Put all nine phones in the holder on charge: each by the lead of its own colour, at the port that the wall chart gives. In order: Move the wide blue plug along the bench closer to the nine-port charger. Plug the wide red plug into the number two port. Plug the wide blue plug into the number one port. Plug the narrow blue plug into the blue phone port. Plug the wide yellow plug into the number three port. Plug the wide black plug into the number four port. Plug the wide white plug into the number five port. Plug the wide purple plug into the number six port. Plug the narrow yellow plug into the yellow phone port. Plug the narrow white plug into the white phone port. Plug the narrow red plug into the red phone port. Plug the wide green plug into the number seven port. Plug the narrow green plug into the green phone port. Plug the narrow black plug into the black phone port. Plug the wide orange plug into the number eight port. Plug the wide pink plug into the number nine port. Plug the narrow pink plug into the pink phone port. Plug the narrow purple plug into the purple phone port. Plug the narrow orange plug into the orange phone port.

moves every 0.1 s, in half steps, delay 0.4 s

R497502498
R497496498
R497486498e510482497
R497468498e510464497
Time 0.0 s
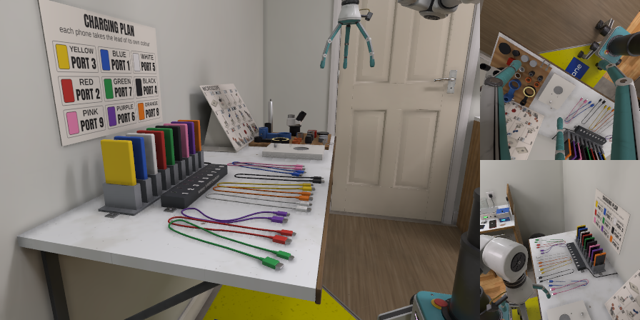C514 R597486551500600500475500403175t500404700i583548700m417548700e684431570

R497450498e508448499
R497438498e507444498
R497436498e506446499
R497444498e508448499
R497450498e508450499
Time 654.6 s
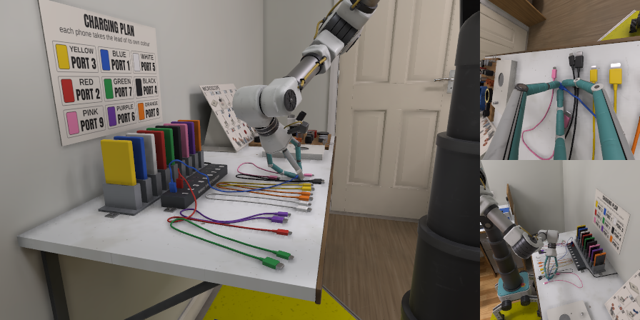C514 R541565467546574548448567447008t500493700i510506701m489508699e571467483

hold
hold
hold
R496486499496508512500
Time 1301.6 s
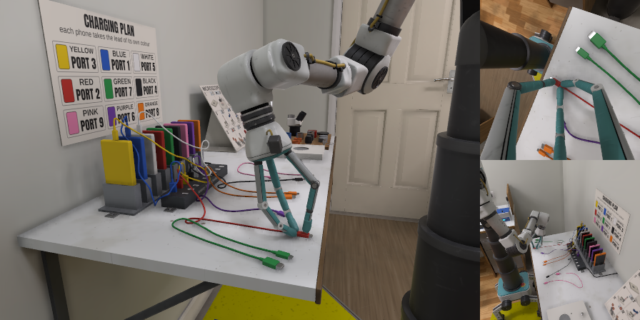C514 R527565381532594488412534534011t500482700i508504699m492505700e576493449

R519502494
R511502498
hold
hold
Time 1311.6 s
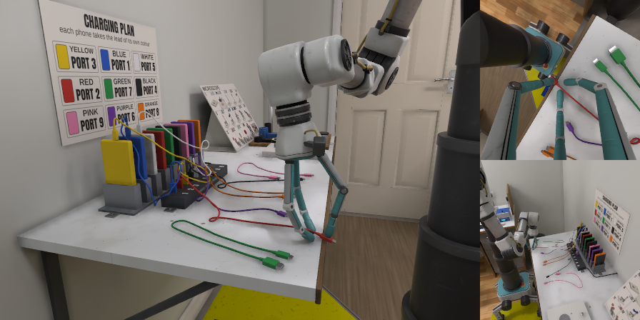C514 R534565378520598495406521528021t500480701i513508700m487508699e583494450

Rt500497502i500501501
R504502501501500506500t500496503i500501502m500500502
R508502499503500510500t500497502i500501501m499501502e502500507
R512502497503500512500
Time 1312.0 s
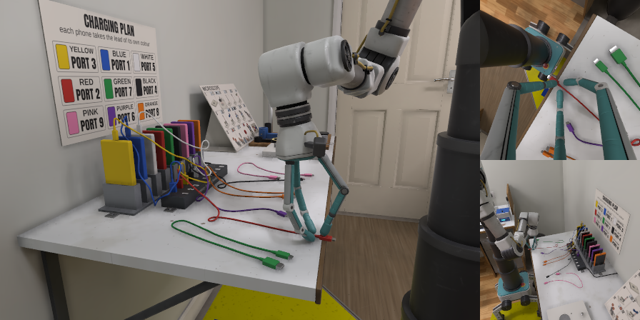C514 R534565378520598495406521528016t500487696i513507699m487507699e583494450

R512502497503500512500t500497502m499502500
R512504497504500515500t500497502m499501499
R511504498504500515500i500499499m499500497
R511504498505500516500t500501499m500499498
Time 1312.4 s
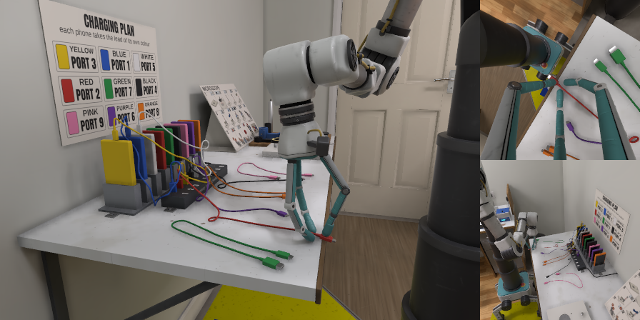C514 R535565378516599496406517529019t500483699i513508700m487508701e584494451

R511504498505500516500t500503498m500499500
R508504499505500514500t500505497
Rt500505498
Rt500504499
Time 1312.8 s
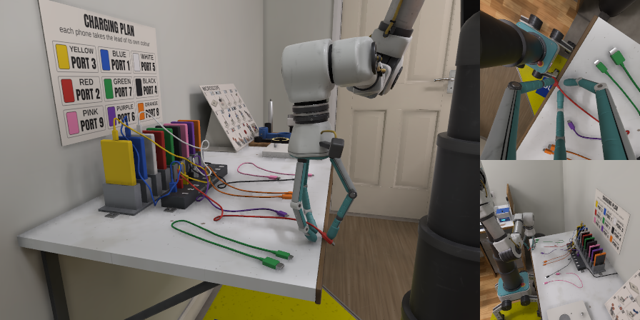C514 R536565378506600499404507529021t500481700i513507699m486508698e587494452

R500502503t500503500
Rt500502501
Rt500501502
Rt500500502e485494506
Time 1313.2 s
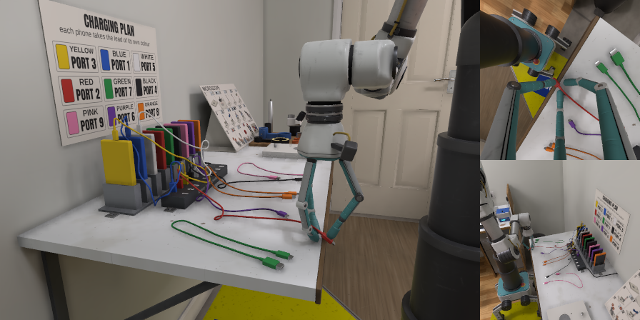C514 R536565378502600500404502529019t500483698i513507699m486508699e589495452

Re471486516
Rt500499500e459480524
R502504501499500504500t500501498e463482522
R504504501503500512500t500502497e484490515
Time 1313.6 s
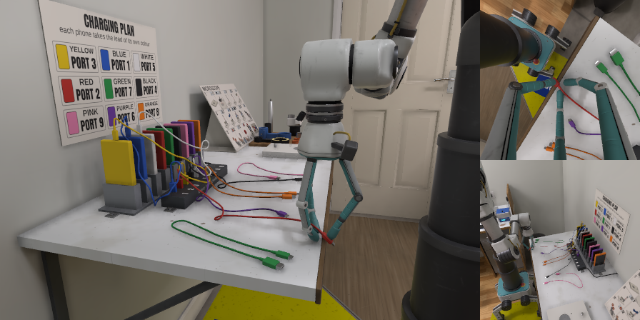C514 R536565378502600500404502529020t500482701i513507699m486508699e589495452

R510504500504500521500t500504496
R511504498506500525500t500505497
R511504498506500525500t500505499
R507504500508500523500t500504502
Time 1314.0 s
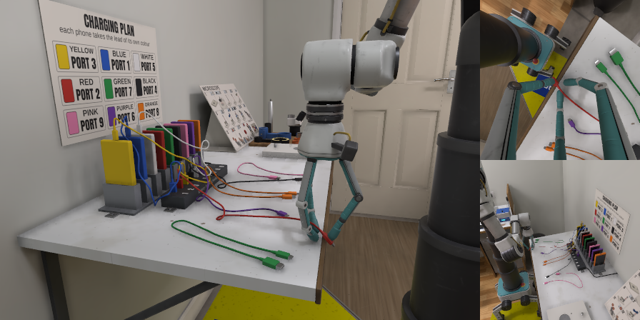C514 R536565378498600501404498529020t500481699i513507699m486508699e584492456

R507504500506500522500t500505503
R507506500507500520500t500506502
R504506501506500519500t500505502
Rt500505499
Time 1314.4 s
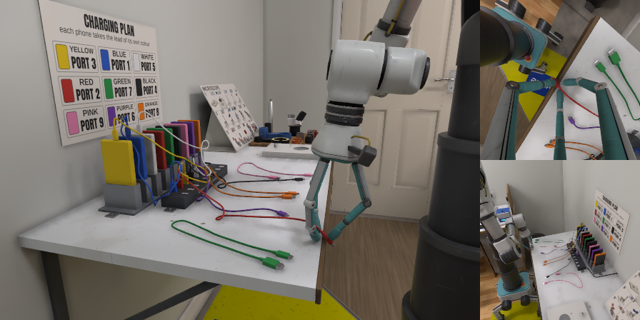C514 R537565377484599505406484528019t500483699i513507699m486508699e588492456

Rt500505497
Rt500501496
Rt500500496
Rt500502496
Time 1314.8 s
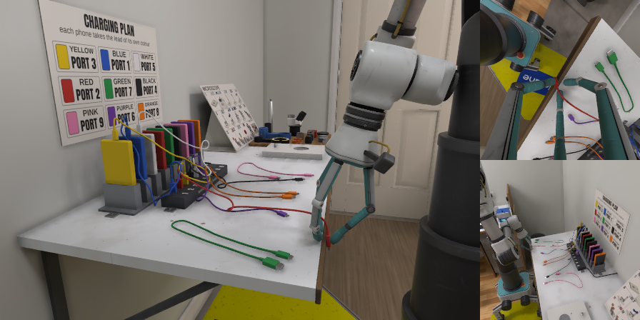C514 R538566377476597508407475528020t500481703i513507699m486508699e591493456

Rt500504497
Rt500506499
Rt500507502
Rt500506503
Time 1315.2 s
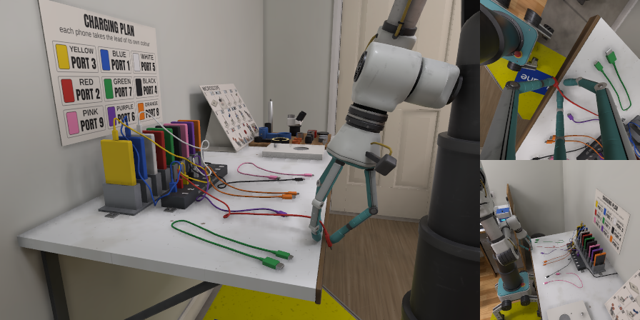C514 R537566378475596508408474528021t500481697i513507699m486508699e591493456

Rt500506502
Rt500506501
Rt500507499
Rt500508497
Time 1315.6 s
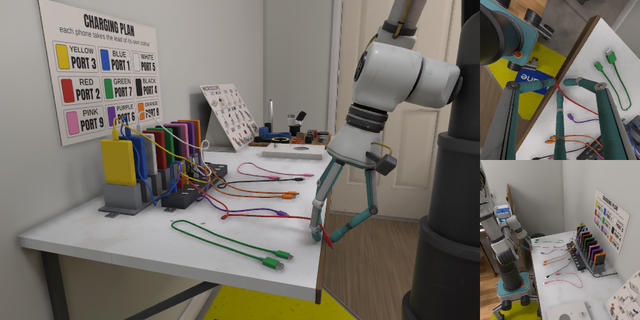C514 R538565377475597508407474528020t500482700i513507699m486508699e591493456

Rt500507495
Rt500504496
Rt500504496
hold
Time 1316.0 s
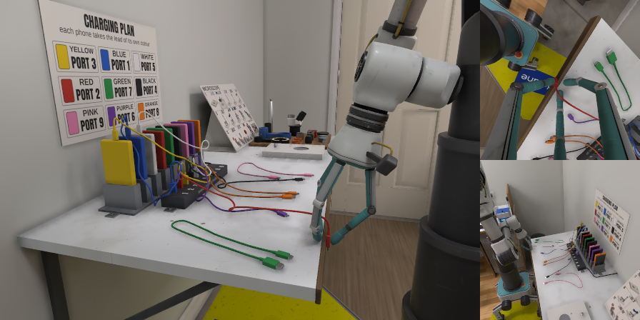C514 R538566377475597508407474528020t500482701i513507699m486508699e591493456

Rt500504499
Rt500504501
Rt500502502i492496500m508495500
Rt500507502
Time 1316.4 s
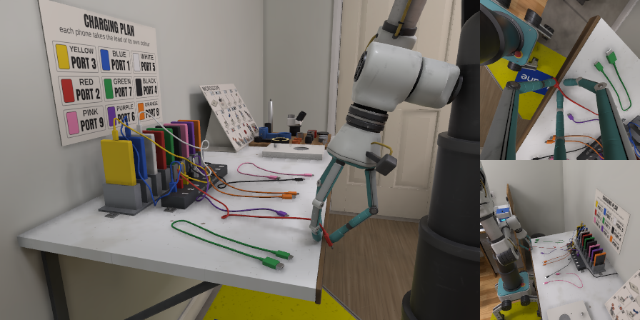C514 R537566377475597508407474528019t500482697i513507699m486508699e591493456

Rt500507502
Rt500510500
Rt500513497
Rt500514494
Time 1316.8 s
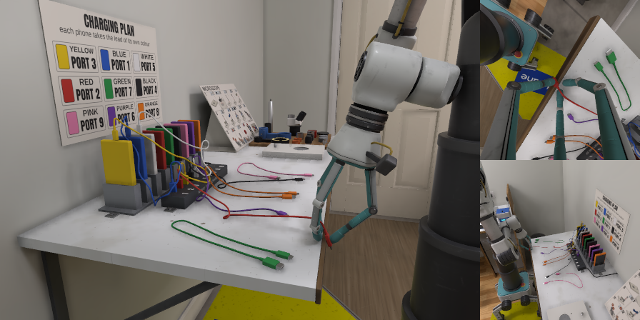C514 R537566377475597508407474528011t500481701i507504699m492504699e591493456

R495502504t500511495
Rt500508495
Rt500508495m501499500
Ri499499500m502499500
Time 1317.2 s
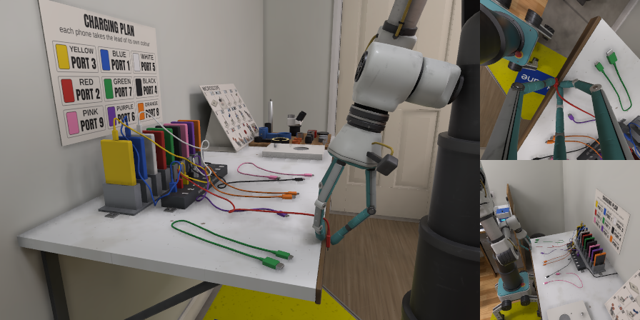C514 R538566377476597508407474528007t500484701i506503699m494503699e591493456

Rt500510497i499498500m503499500
Rt500510499i499497500
Rt500509501i498496500m503498499
Rt500507502i497495499m503497498
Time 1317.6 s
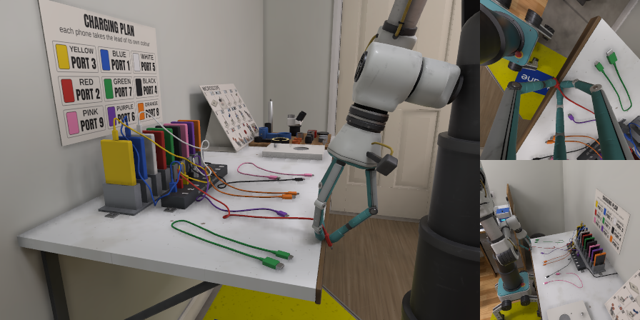C514 R538566377475597508407474528007t500484698i506504700m494504700e591493456

hold
Rt500502497i499502499m499501500
Rt500501496
hold
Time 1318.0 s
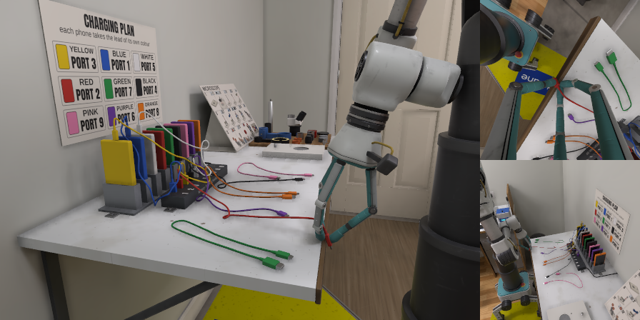C514 R538565377475597508407474528006t500483701i506502700m495502700e591493456

Rt500507496
Rt500511497
Rt500513499
Rt500508502i500499500
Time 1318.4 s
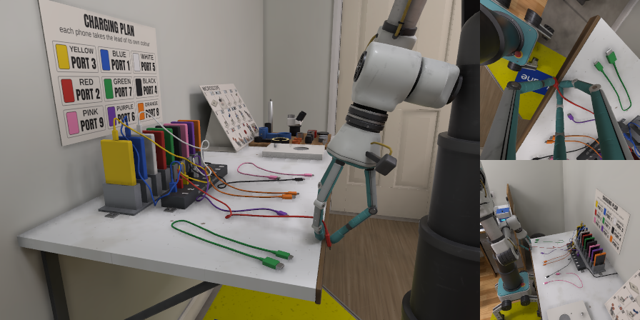C514 R537566377475597508407474528009t500480699i506503700m494503700e591493456

Rt500506503i500498500
Rt500508501i499497499
Rt500510499i499499500
Rt500512495i500501500
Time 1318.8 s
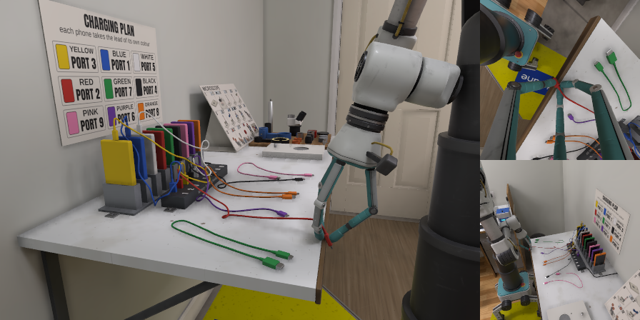C514 R538565377475597508407474528008t500483701i506504700m494504700e591493456

Rt500507496i500501500
Rt500504496
Rt500504496
Rt500506496
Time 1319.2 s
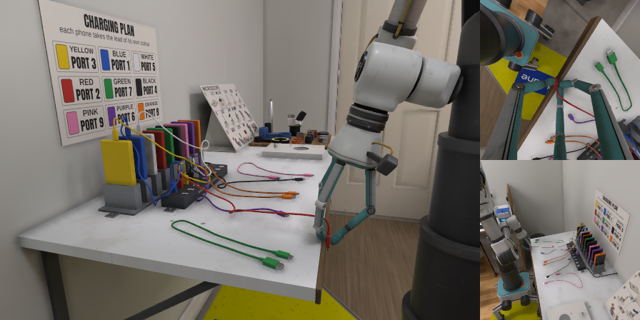C514 R538566377476597508407474528008t500483702i506502700m494504700e591493456

Rt500509496
Rt500511497
Rt500512499i499500500
Rt500508502
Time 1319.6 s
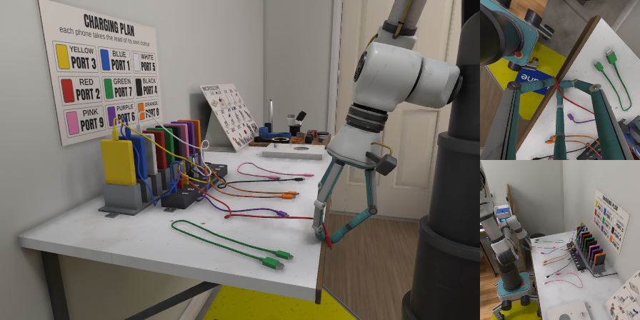C514 R537566377475597508407474528008t500482699i506503699m494504700e591493456

Rt500506503i498498500m501499500e474492505
Rt500507501i498497499m502498499e445482516
Rt500509498i499499499m501499499e419470522
Rt500510496i500501500m501500500e408464523
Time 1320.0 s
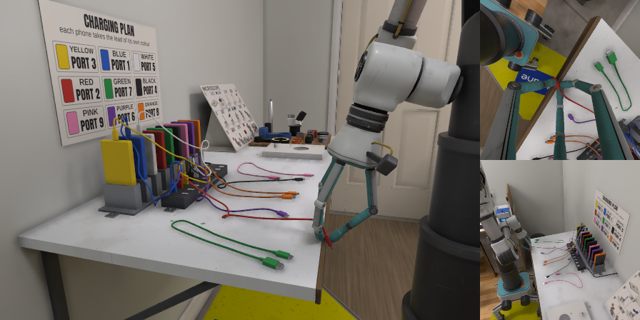C514 R538565377475597508407474528008t500483701i506504700m494504700e591493456

R495502504t500506496i500501500e403458520
Rt500504496e399456515
Rt500504496e398452509
Rt500507496e400448503
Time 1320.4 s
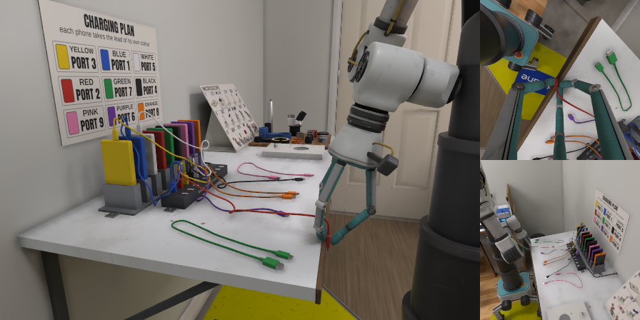C514 R538566377475597508407474527007t500483702i505503699m494503699e581489459

Rt500509496e401444499
Rt500511498e402442491
Rt500511500e401438486
R498502503502502501500t500507503m501499499e420450483
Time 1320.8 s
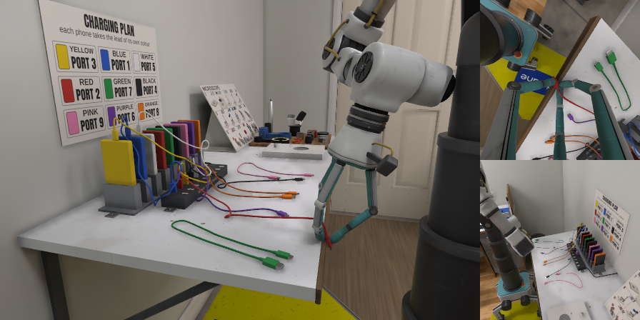C514 R537566377475596508408473528007t500483698i506503700m494503700e565482461

R496504505502502507500i498497499m501498498e459478484
R499506504504500511500
R499506504505500514500t500510497i499500500m501500500e496508485
R500504503505500514500t500510495i500501500m500501500
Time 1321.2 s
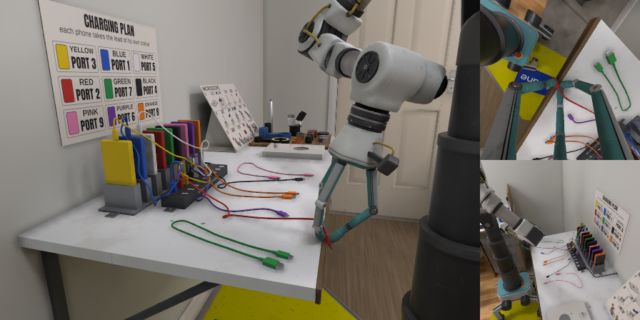C514 R538565377475596508408473528007t500483702i506503700m494503700e549473459

Rt500506496m500501501
Rt500505496e493496492
Rt500506496
Rt500507496
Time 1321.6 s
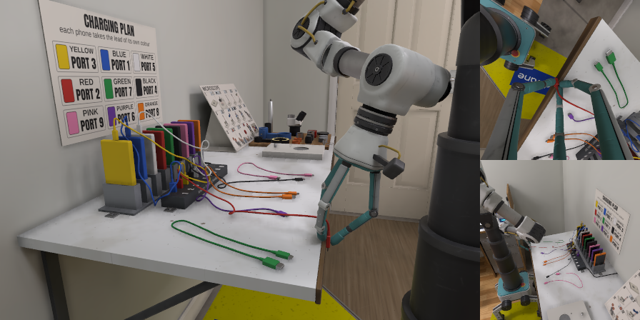C514 R538566377469595510409468527007t500483701i506503700m494503699e548473457

Rt500509497i499500500
Rt500509499
Rt500509501i498499500m502499499
Rt500501500i493495497m508495497
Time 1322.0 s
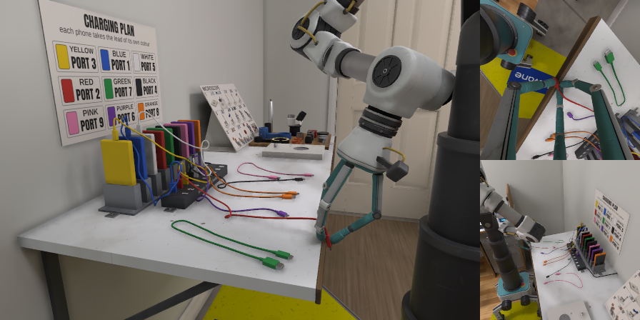C514 R538566377467594510410466527007t500484698i506504700m494504700e548473456

Rt500503498i491494496m510494496
Rt500504497
Rt500507498i491496496m509496496
Ri489496495m511496495e485492496
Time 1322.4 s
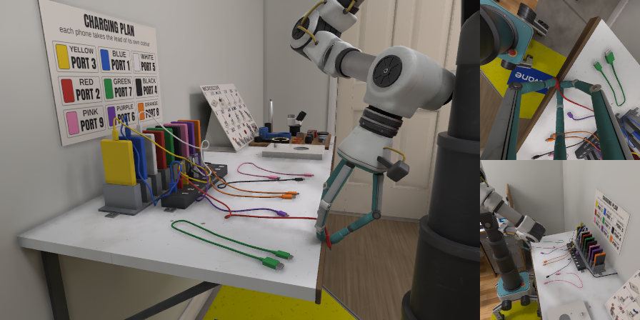C514 R538566377467594510410466527006t500483700i505502699m495502699e548473456

Rt500509498i488495495m512495495e462476487
Rt500510497i486494494m514494494e441460476
Rt500511496e429448465
Rt500512496i484494493m516493493e429446462
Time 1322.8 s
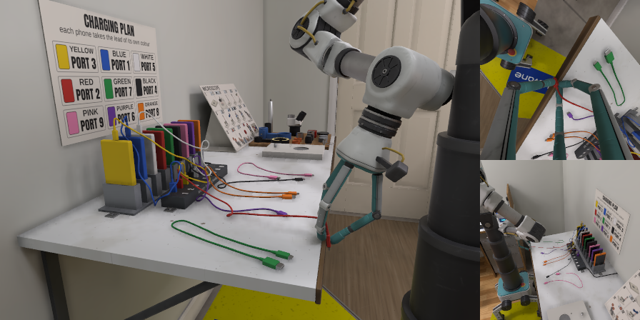C514 R538566377467594511410466527005t500482699i505500699m496500699e547473456

Rt500513496i483493493m517493493
R500502503t500514496i482492492m518492492
R503502502t500515495i481491491m519491491
R504502501t500511497i485494494m515494494
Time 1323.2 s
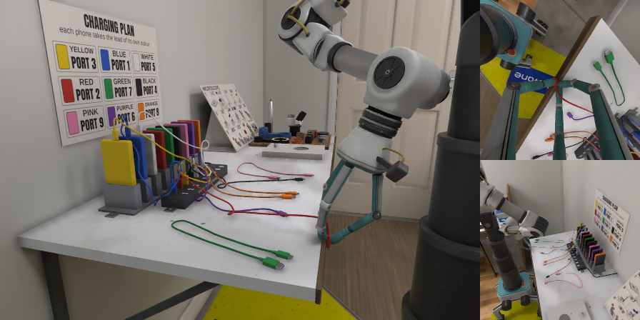C514 R538566377467594510410465527004t500483698i504500698m496500698e537466451

R504500501t500506499i490497497m509497497
R506500499
R507500500i490496496m510496496
R507500500t500508498i488495495m512495495e492494494
